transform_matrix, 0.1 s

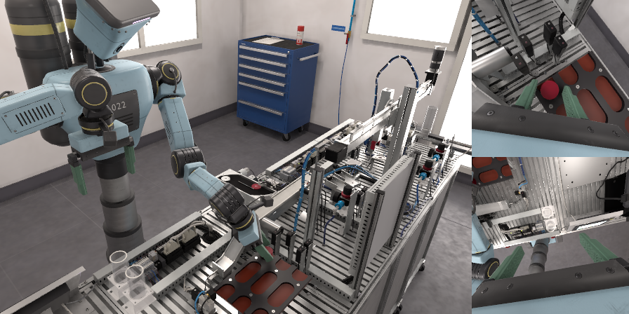R 359 -190 410, 0 0 -100, 0 -100 0, 110. L 596 118 130, 38 39 -84, 71 -71 0, 50. Camera 1020 -497 836, -58 66 -48, 74 67 1
right matrix: 1.000 0.000 0.000 0.359 0.000 -1.000 0.000 -0.190 0.000 0.000 -1.000 0.410; gripper: 0.110
left matrix: 0.595 0.706 0.384 0.596 0.591 -0.708 0.386 0.118 0.545 -0.002 -0.839 0.130; gripper: 0.050

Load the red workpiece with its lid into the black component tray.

left matrix: 0.595 0.706 0.384 0.596 0.591 -0.708 0.386 0.118 0.545 -0.003 -0.839 0.136
